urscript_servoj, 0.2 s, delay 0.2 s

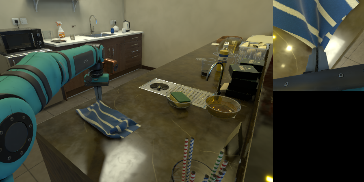R joints -34 23 73 0 84 -6, 749 459 33, 0 0 -100, -64 76 0, 3. Camera 286 -139 424, 71 55 -44, 61 -79 0
servoj([-0.5882, 0.3994, 1.2688, -0.0005, 1.4693, -0.1123])
rq_move(249)

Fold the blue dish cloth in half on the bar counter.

servoj([-0.5919, 0.4181, 1.2682, -0.0007, 1.4534, -0.1088])
rq_move(196)
